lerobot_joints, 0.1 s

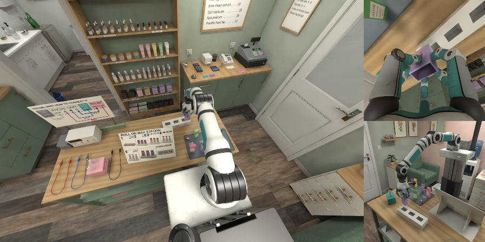R joints 6 77 50 0 53 -3, 754 -77 175, -1 0 -100, 100 -5 -1, 33, tips 0 -25 143, 32 -10 146, 14 20 143, -14 20 143, -32 -10 146. Torso joints 995. Base. Head -14 53. Camera 17 168 1073, 58 -15 -80, -25 -97 0
{"j1.pos": 6.3, "j2.pos": 77.1, "j3.pos": 50.3, "j4.pos": -0.1, "j5.pos": 53.1, "j6.pos": -3.2, "grip.pos": 21, "thumb_x.pos": 0.0, "thumb_y.pos": -24.8, "thumb_z.pos": 143.1, "index_x.pos": 32.2, "index_y.pos": -9.8, "index_z.pos": 145.7, "middle_x.pos": 14.1, "middle_y.pos": 19.6, "middle_z.pos": 143.2, "ring_x.pos": -14.0, "ring_y.pos": 19.5, "ring_z.pos": 142.8, "little_x.pos": -32.4, "little_y.pos": -9.5, "little_z.pos": 145.7, "t1.pos": 995.0, "forward.pos": 0.0, "left.pos": 0.0, "turn_left.pos": 0.0, "pan.pos": -14.3, "tilt.pos": 52.7}

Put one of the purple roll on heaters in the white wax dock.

{"j1.pos": 4.7, "j2.pos": 84.6, "j3.pos": 37.3, "j4.pos": -0.1, "j5.pos": 58.5, "j6.pos": -6.4, "grip.pos": 11, "thumb_x.pos": 0.0, "thumb_y.pos": -22.6, "thumb_z.pos": 142.1, "index_x.pos": 15.1, "index_y.pos": -4.6, "index_z.pos": 138.8, "middle_x.pos": 10.4, "middle_y.pos": 12.8, "middle_z.pos": 139.6, "ring_x.pos": -10.4, "ring_y.pos": 13.6, "ring_z.pos": 139.9, "little_x.pos": -14.4, "little_y.pos": -4.5, "little_z.pos": 138.7, "t1.pos": 995.1, "forward.pos": -0.2, "left.pos": 0.2, "turn_left.pos": 0.0, "pan.pos": -14.3, "tilt.pos": 52.7}
